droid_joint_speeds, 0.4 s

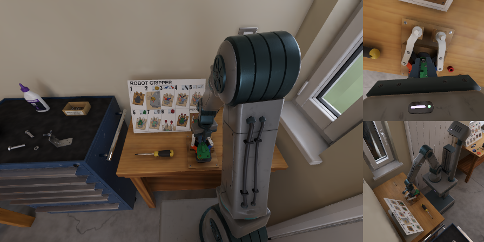R joints -16 17 -14 130 7 34 -19, 431 21 81, 0 0 -100, 26 -96 0, 14. Torso joints 521. Base. Camera 3 146 683, 68 -3 -73, -5 -100 0

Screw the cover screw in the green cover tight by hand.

[0.43, -0.02, 0.48, 0.00, -0.25, -0.01, -2.01, 0.87, 0.000, 0.000, 0.000, 0.000]
